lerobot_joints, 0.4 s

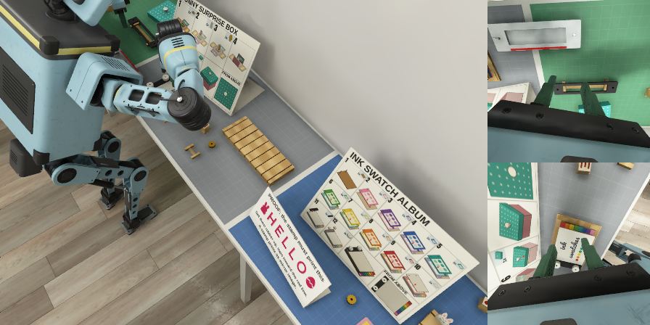R joints -15 109 65 140 -67 91 135, 322 -288 150, 0 1 -100, -93 -36 0, 46. L joints 125 35 -76 126 -75 101 -111, 369 120 149, 0 0 -100, 40 92 0, 46. Torso joints 381. Base. Camera -216 -1158 1168, 38 38 -84, 71 -70 0
{"right_j1.pos": -15.4, "right_j2.pos": 108.9, "right_j3.pos": 64.6, "right_j4.pos": 139.8, "right_j5.pos": -66.8, "right_j6.pos": 91.1, "right_j7.pos": 134.8, "right_grip.pos": 42, "left_j1.pos": 125.4, "left_j2.pos": 35.5, "left_j3.pos": -76.2, "left_j4.pos": 126.3, "left_j5.pos": -75.3, "left_j6.pos": 100.7, "left_j7.pos": -110.6, "left_grip.pos": 42, "t1.pos": 381.4, "forward.pos": 0.0, "left.pos": 0.0, "turn_left.pos": 0.0}

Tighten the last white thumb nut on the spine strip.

{"right_j1.pos": -11.2, "right_j2.pos": 95.5, "right_j3.pos": 62.7, "right_j4.pos": 138.7, "right_j5.pos": -69.8, "right_j6.pos": 101.3, "right_j7.pos": 124.3, "right_grip.pos": 42, "left_j1.pos": 125.4, "left_j2.pos": 35.5, "left_j3.pos": -76.2, "left_j4.pos": 126.2, "left_j5.pos": -75.3, "left_j6.pos": 100.8, "left_j7.pos": -110.6, "left_grip.pos": 42, "t1.pos": 381.4, "forward.pos": -0.2, "left.pos": 0.2, "turn_left.pos": 0.0}
